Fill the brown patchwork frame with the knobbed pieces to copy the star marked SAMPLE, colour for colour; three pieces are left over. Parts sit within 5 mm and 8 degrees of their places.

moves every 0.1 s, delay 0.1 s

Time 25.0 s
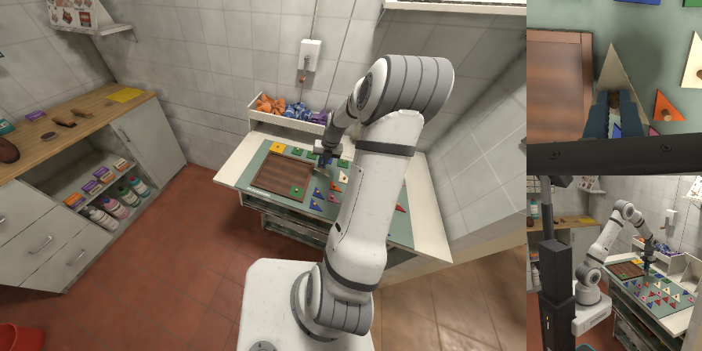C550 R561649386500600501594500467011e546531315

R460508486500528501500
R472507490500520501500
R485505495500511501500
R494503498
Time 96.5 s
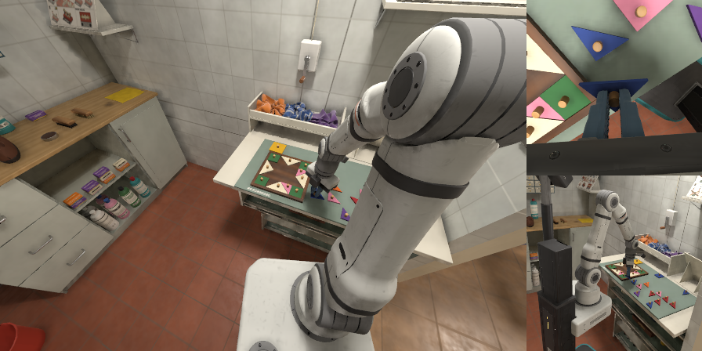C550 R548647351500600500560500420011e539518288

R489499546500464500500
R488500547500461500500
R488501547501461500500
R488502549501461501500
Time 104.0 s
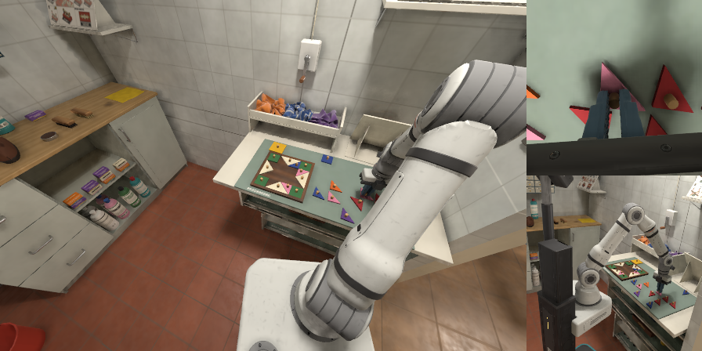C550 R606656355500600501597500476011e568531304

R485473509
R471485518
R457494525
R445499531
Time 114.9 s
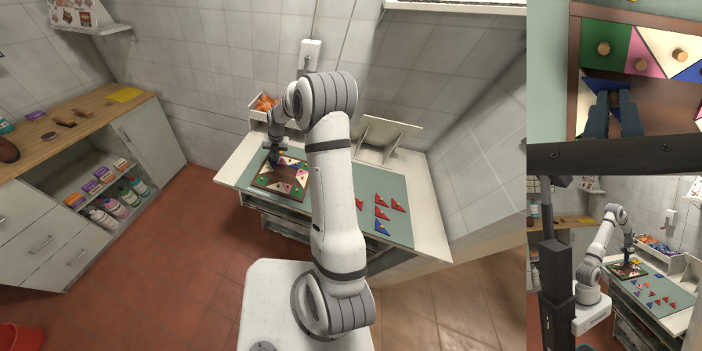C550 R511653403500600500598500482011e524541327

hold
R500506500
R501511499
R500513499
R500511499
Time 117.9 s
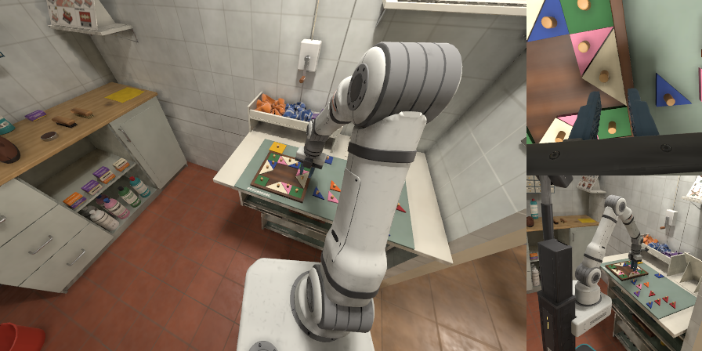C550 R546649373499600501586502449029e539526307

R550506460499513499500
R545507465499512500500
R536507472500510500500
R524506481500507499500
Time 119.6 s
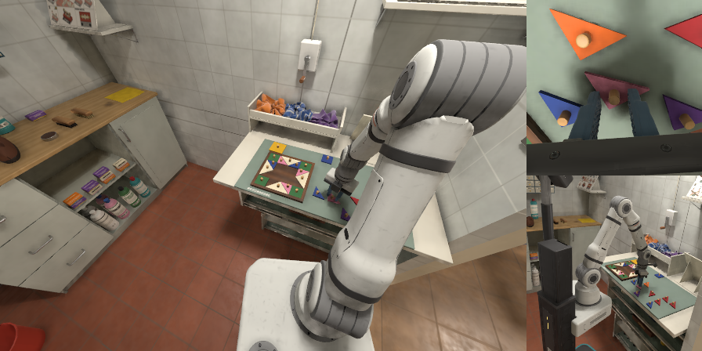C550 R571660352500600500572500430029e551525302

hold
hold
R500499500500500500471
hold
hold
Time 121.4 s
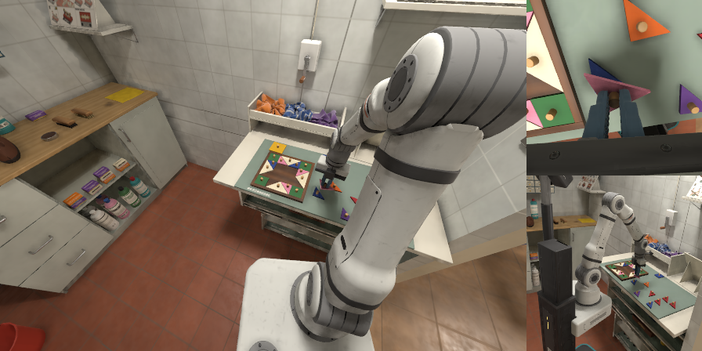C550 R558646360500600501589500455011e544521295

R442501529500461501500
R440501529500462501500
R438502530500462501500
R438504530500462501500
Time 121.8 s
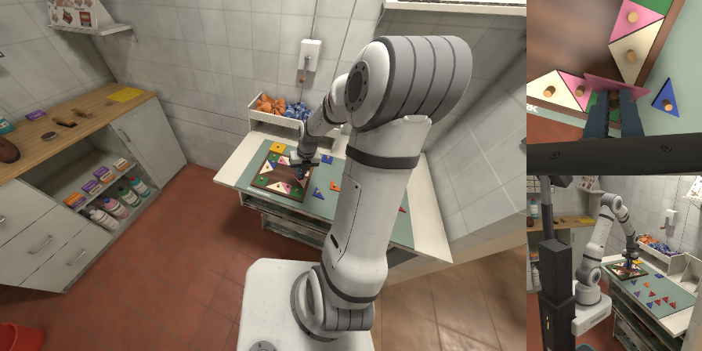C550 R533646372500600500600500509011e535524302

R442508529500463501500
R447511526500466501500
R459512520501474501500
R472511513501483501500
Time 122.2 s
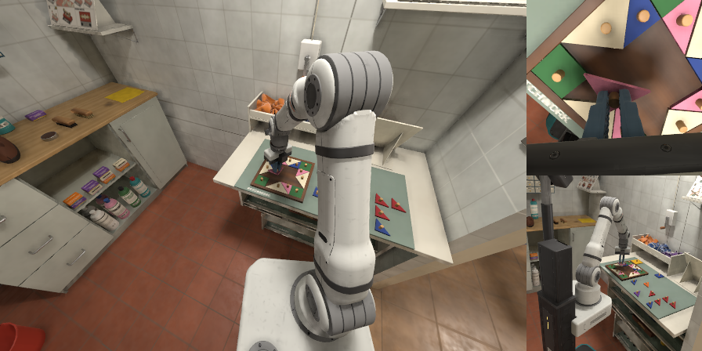C550 R509650383500600499582501557011e525530313

R486508507501491500500
R495505503500496500500
R499502501
R500501500
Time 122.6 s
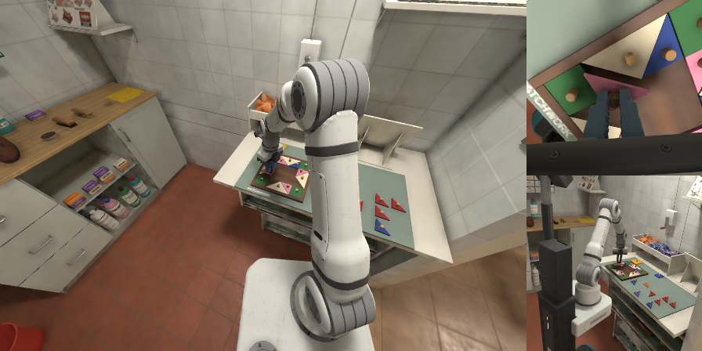C550 R504653386500600500574501567011e521534317

hold
hold
R499505499500501500500
R498510498
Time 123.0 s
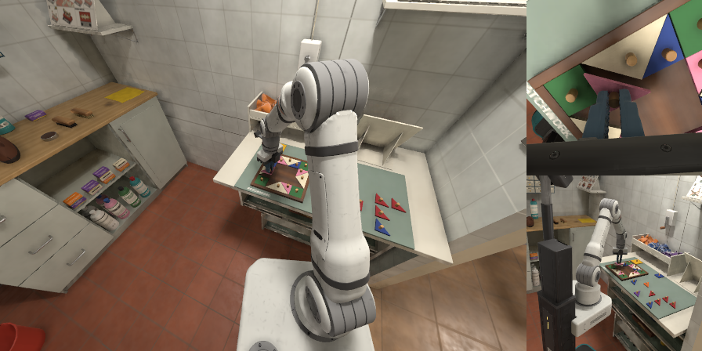C550 R504653386499600500574501567011e521534318

R499512499
R500511500
R499508500
R497505499
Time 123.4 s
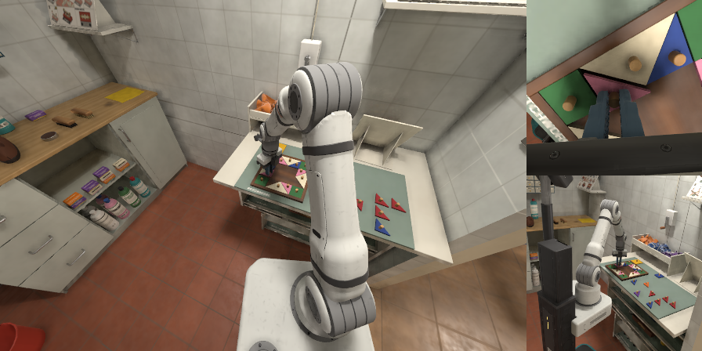C550 R503658386499600500575501566011e520536320

R495503499
R494502499
hold
hold
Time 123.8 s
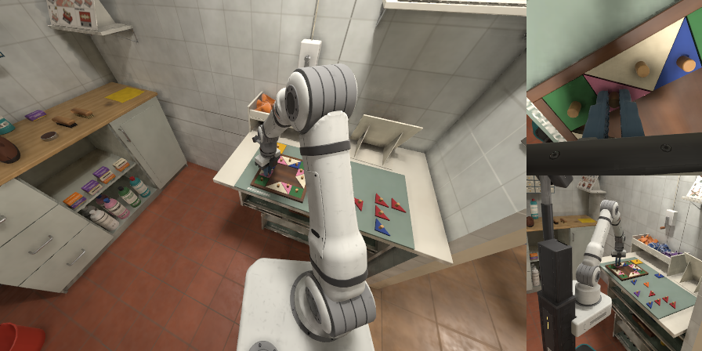C550 R501659385499600500575501566011e519536321

hold
R499500500500500500515
R499500500500500500511
hold
hold
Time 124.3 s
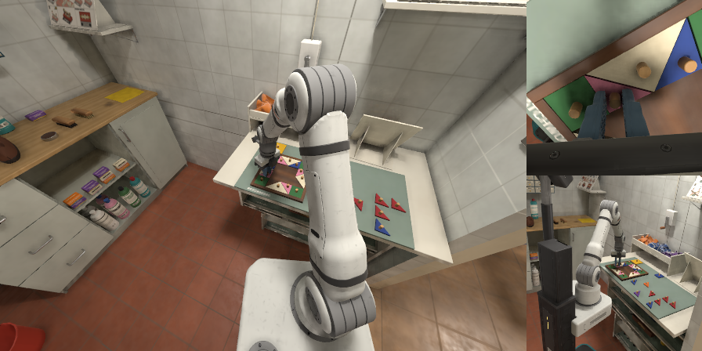C550 R501659385500600500575500566021e519536321

R500492500
R500479500
R504472497
R509476494
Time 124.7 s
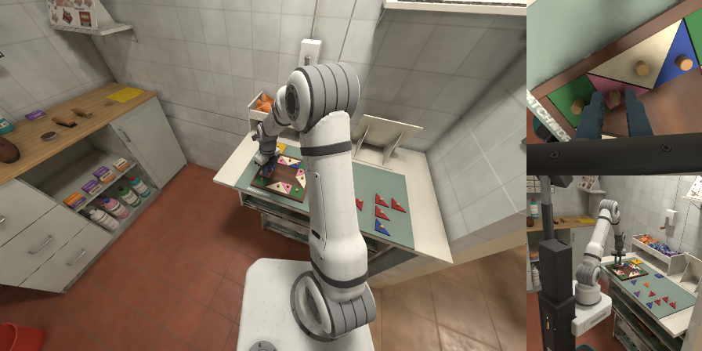C550 R501657385500600500575501566022e519535318

R520485488500501500507
R533494480
R545498472500501500500
R554500467500501500500
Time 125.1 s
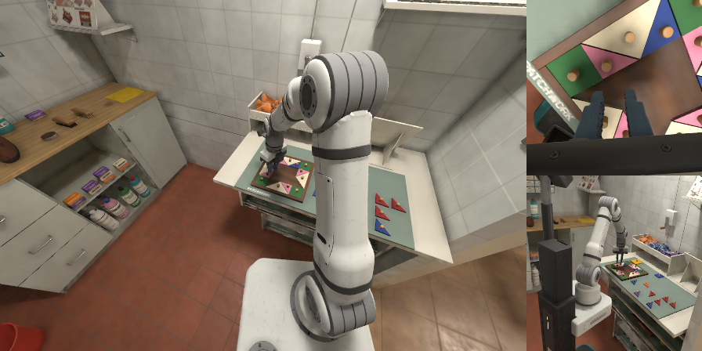C550 R509649380499600500575500566023e524529311

R558500464500502500500
R560499462
R560499462500502499500
R560499464
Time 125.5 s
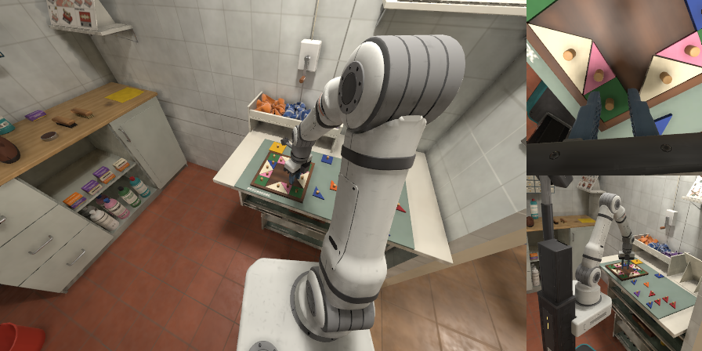C550 R533649365499600500577501564029e534523300

R560499465499501499500
R560500465499502500500
R559501463
R559501461500501499500
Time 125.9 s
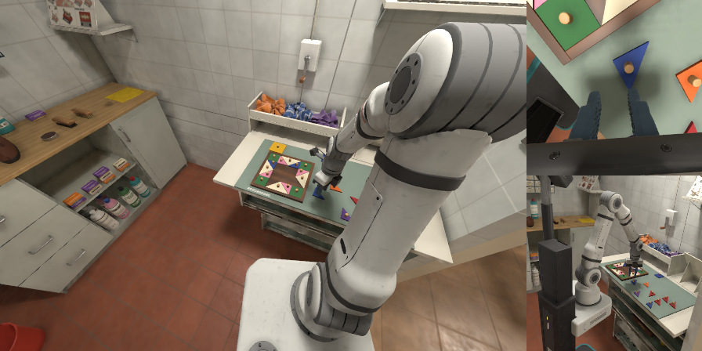C550 R558648349498600500578501562029e543519290

R560501462500501499500
R562502464499502499500
R562504465
R559505465499501499500
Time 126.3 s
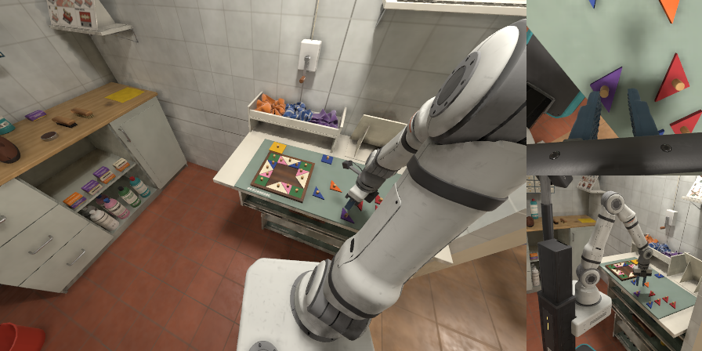C550 R580649335498600501579501561029e551518284

R552506468499501499500
R541507474
R527508483500501498500
R515506492
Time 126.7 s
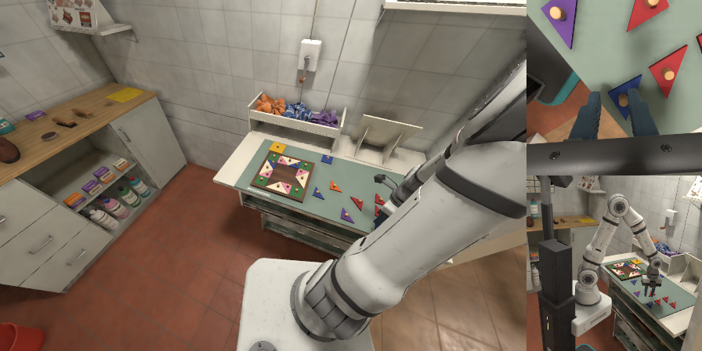C550 R604652319498600500580502559029e561520282

R506503498
R502501500499500500500
hold
hold
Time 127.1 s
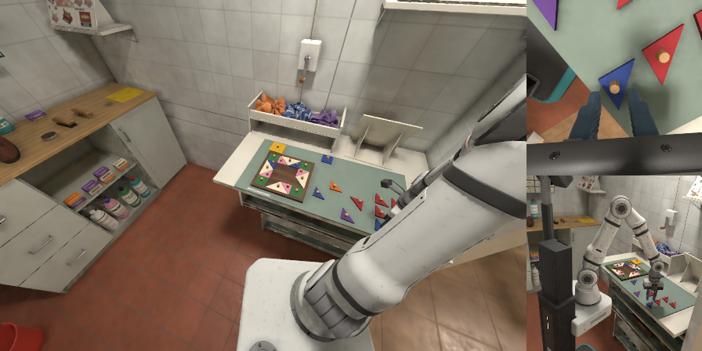C550 R608653317499600500581501559029e564521282

hold
R500507501
R499514502
R499516502
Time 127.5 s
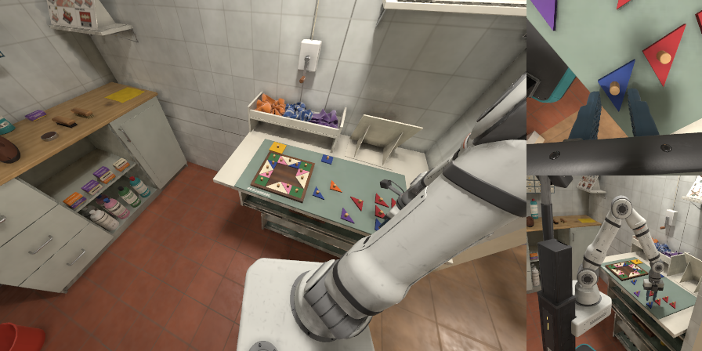C550 R608655317499600500581501559029e565521283

R499514501
R500509500
R500506500
hold
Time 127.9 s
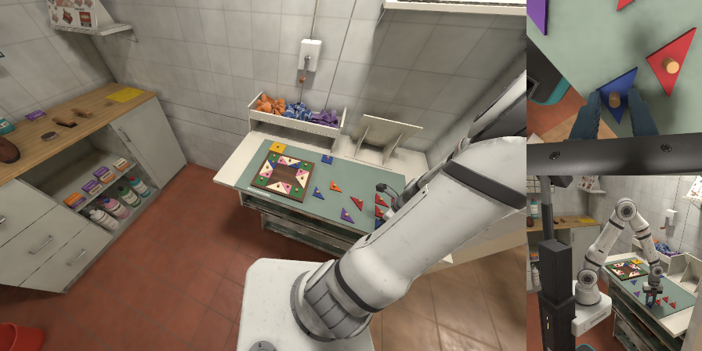C550 R608660318499600500581501559029e568524286

hold
R500500500500500500471
hold
hold
hold
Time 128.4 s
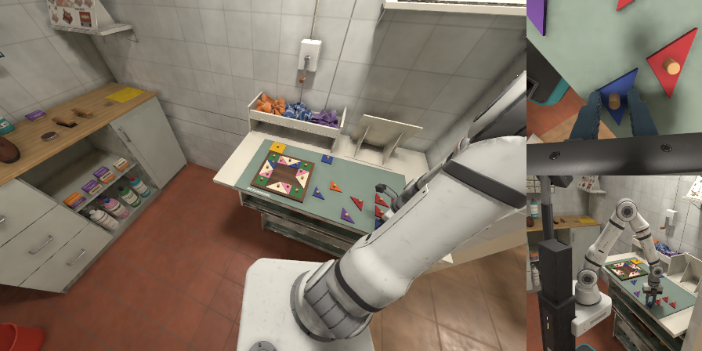C550 R608661318499600500581501559028e569524287

hold
hold
hold
hold
R500481500
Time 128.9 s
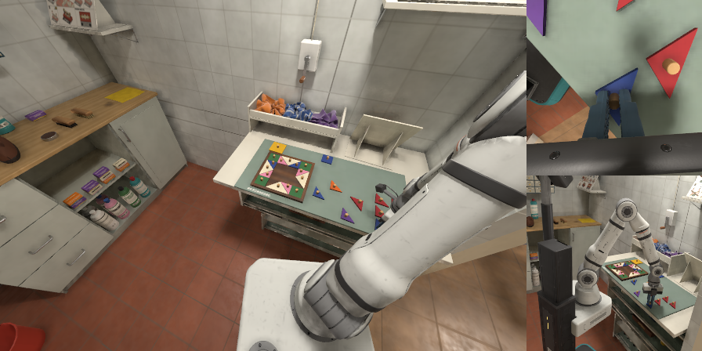C550 R608661318499600500581501559011e569524287

R499464501
R492463504500503500500
R484475509500507500500
R471487518500512500500
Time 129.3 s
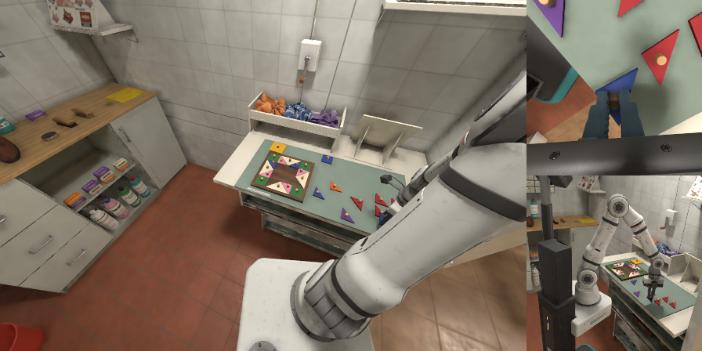C550 R606649319499600500583500556011e561520281

R457495525500518500500
R443499531500523501500
R435499534500526501500
R433500535501528501500
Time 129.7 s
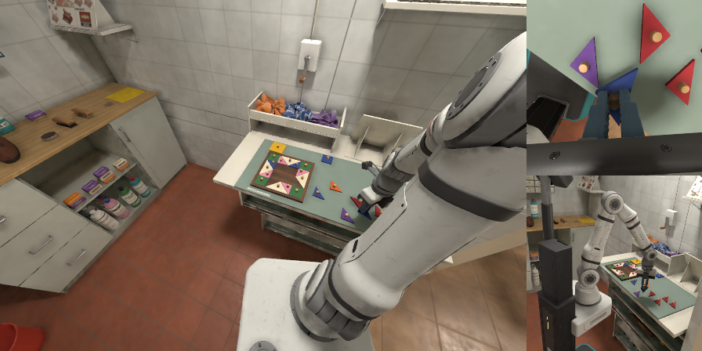C550 R586646331500600500595500531011e551518281

R434501535501528501500
R435501536501528501500
R435501538500528501500
R434500538500528501500
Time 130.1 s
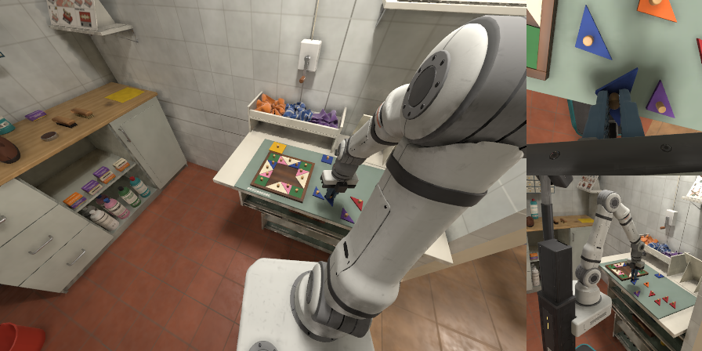C550 R559646346501600500600499490011e543518285

R434500539501528501500
R434501539501528501500
R434503538501528502500
R437507537501527501500
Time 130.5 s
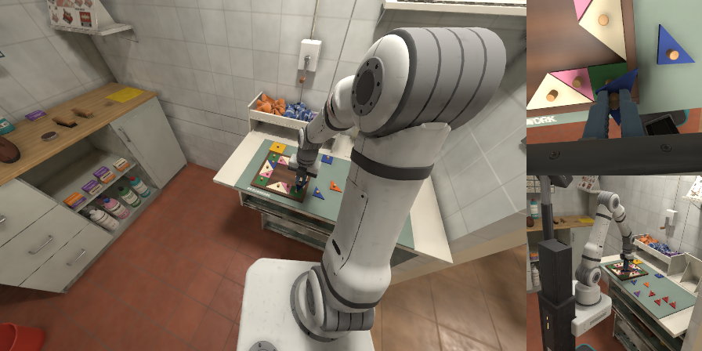C550 R532646363501600500587499451011e535521296

R443511533500524501500
R456513525500518501500
R470513517501513501500
R484510508501507501500
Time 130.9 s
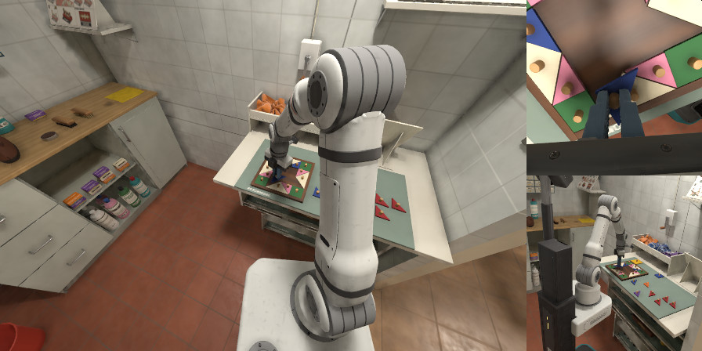C550 R511651375501600500568500427011e525527308

R494506503
hold
hold
hold
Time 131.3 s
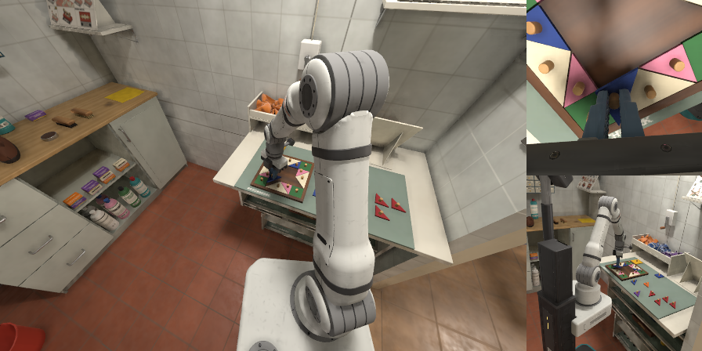C550 R508653377500600501565501424011e523530312

R501506500500501500500
R501512500
R500514500
R499512499
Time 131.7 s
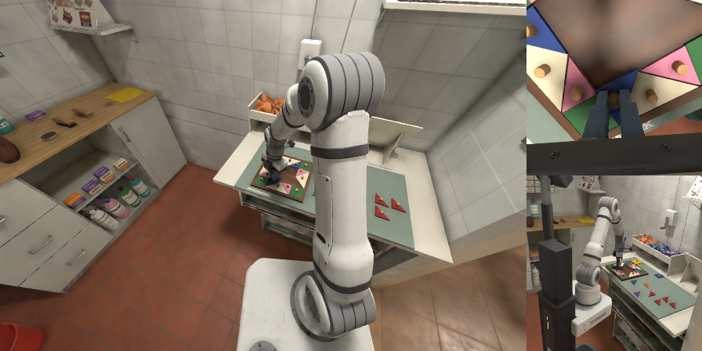C550 R508656377500600501564501424011e523530313

R499508498
R498505498
R497502497
R496501497
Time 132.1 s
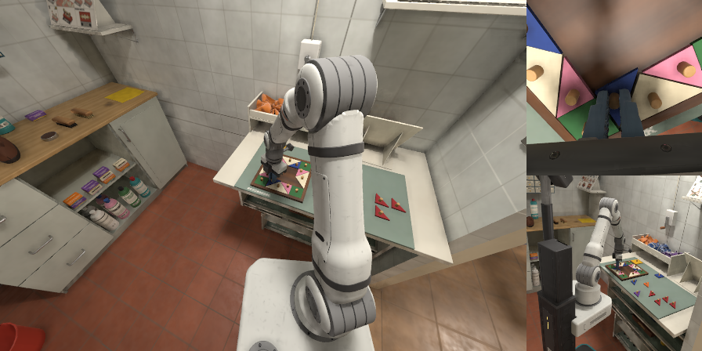C550 R507660377500600501564501424011e522532315

R496501497
hold
hold
hold
R500500500
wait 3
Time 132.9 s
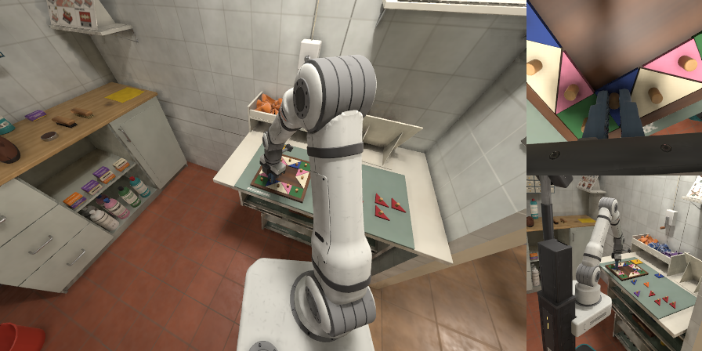C550 R506660376500600501564501424011e521532315

R500500500500500500514
R500500500500500500511
hold
hold
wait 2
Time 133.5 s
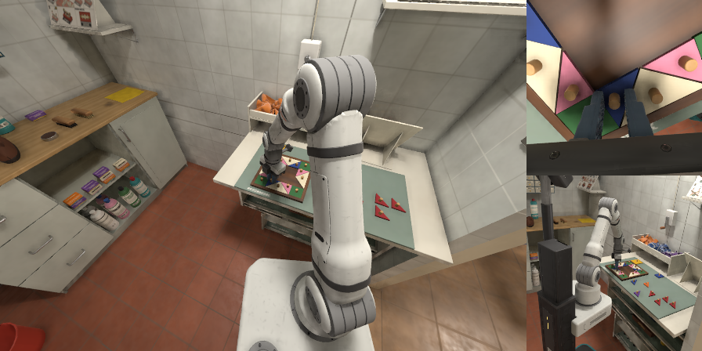C550 R506660376500600501564501424022e521532315

R500495500
R500484499
R503476498
R509478497
R520485495500501500507
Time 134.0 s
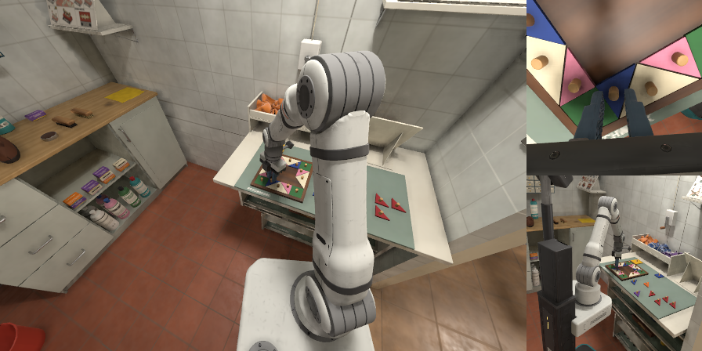C550 R507654375500600501564501424022e522529311

R535492490500502500500
R548497485500502500500
R558502481500502500500
R564506478500503499500
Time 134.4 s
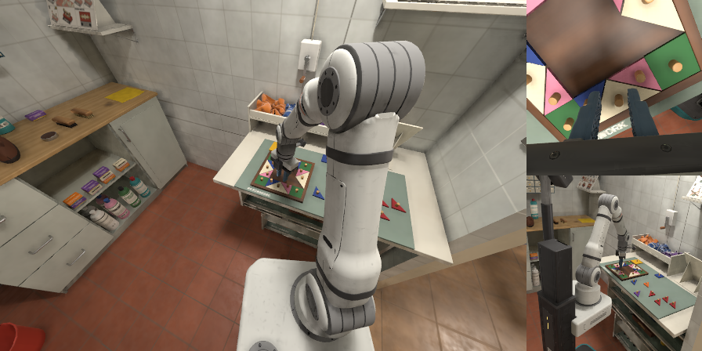C550 R518650372499600501563501422028e529525305

R566507478500503499500
R561506481499502499500
R548506485499502499500
R533506490
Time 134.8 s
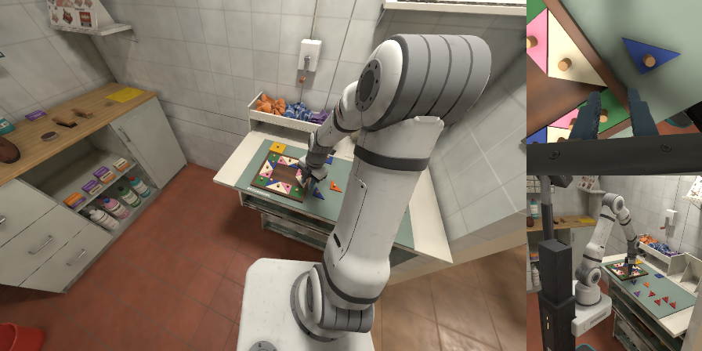C550 R547652362499600501560501420029e540523301

R518505494
R508502498
hold
R501500500
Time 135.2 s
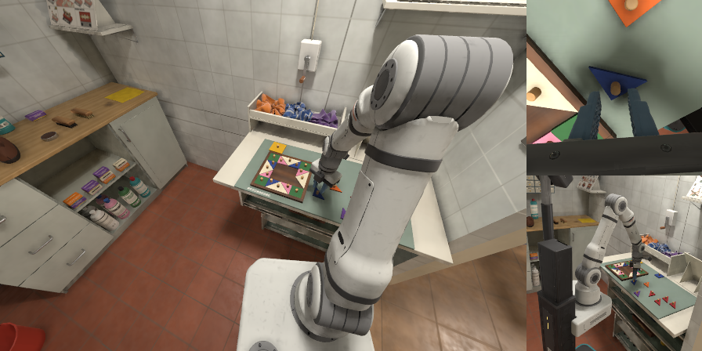C550 R556654359500600500559500419029e544523301

hold
hold
R500506500
R500513499
R500516499
